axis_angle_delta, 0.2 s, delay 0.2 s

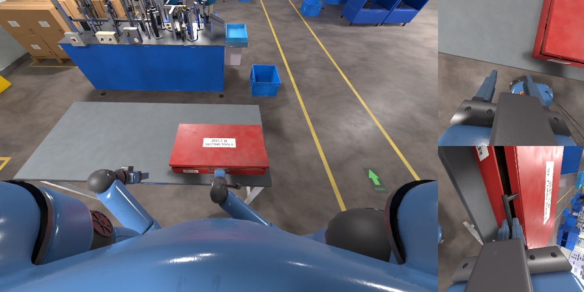R 403 -4 917, 70 -1 -71, 71 -1 71, 10. L 348 381 1006, 42 0 -91, 0 -100 0, 59. Base. Head 0 58. Camera 98 2 1671, 53 0 -85, 0 -100 0

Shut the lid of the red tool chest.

right position: -0.1 -0.3 -1.4; rotation: -0.99 -0.10 0.10 0.9; gripper: 0.7
left position: 0.1 -0.1 0.0; rotation: 0.86 0.50 0.03 0.1
base: 0.0 0.0 0.0
